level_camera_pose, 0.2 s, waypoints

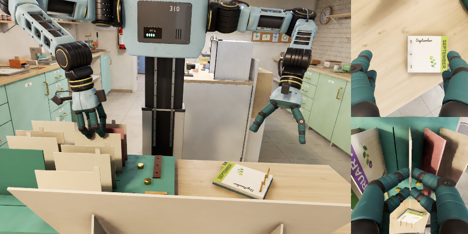R -218 284 638, 17 98 4, -1 -4 100, 0, tips 19 -4 130, 19 7 130, -19 7 130, -19 -5 130. L 305 261 636, -23 91 -36, -84 0 54, 112, tips 18 66 131, 19 -66 131, -19 -66 131, -19 66 131. Base. Camera 441, 1 33 94, 100 -4 0
R445571410517598504499496600000t500500500i500500500m500500500r500500500 L576565409477591464416500554112t500500500i500500500m500500500r500500500 B500500500

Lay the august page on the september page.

R445563409517598504500496600000t500520487i500469478m500469477r500530478 L577565409477591464416500554112 B500501500
